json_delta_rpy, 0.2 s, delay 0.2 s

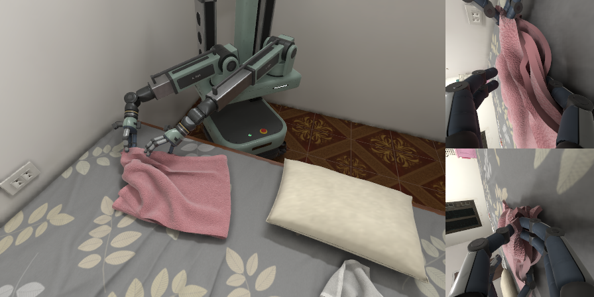R 293 -727 55, 84 -31 -45, -42 15 -89, 3, tips 0 -14 146, 12 6 147, -12 6 147. L 376 -625 58, 21 -86 -46, -11 45 -89, 71, tips 0 45 146, 12 -43 147, -12 -43 147. Camera 1068 -612 775, -63 28 -73, 39 92 1

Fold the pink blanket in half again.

{"right": {"position": {"x": 0.3, "y": -0.6, "z": -0.3}, "grip": 0.00}}
